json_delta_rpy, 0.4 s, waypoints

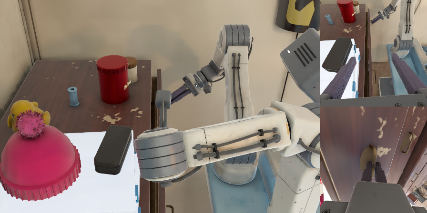R 481 -541 1322, 82 26 -51, -53 -1 -85, 7. L 508 78 1637, -6 -82 -57, -99 0 10, 80. Camera 529 667 2120, -1 -83 -56, -100 1 0

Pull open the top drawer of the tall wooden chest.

{"right": {"position": {"x": -89.0, "y": -0.3, "z": -0.1}, "rotation": {"roll": 0.3, "pitch": 0.2, "yaw": -0.2}, "grip": 0.00}, "left": {"position": {"x": -0.6, "y": 0.0, "z": 0.3}}}
